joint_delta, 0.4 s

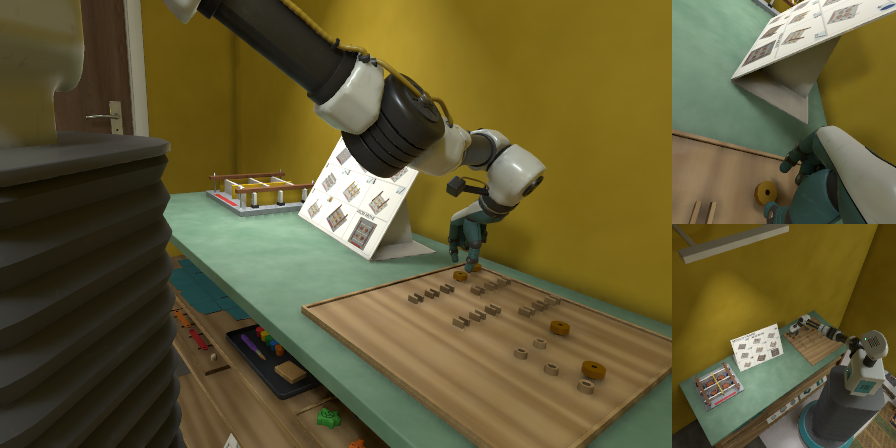R joints 26 47 50 74 -65 -60, 455 -576 828, 0 0 -100, 92 40 0, 22, tips 15 21 124, 15 72 126, 6 44 74, -10 40 66, -21 39 60. Torso joints 395. Base. Camera -410 -446 1126, 95 14 -27, 16 -99 5

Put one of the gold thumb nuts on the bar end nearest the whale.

R502496495494505496499t500500500i500500500m500500500r500500500l501500500 B500500500
